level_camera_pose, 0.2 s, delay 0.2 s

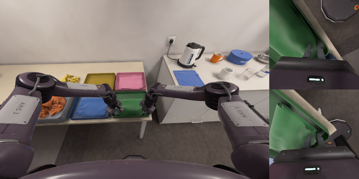R 77 720 357, -17 98 -1, 70 12 -70, 22. L -142 720 353, 9 100 1, -64 6 -76, 20. Base. Head 0 50. Camera 751, 0 77 64, 100 0 0
R519680339483598499570512430022 L464680338509600501436506424020 B500500500 E500500

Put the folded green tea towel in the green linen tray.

R520671339482598499570512430022 L464672338509600501436507424020
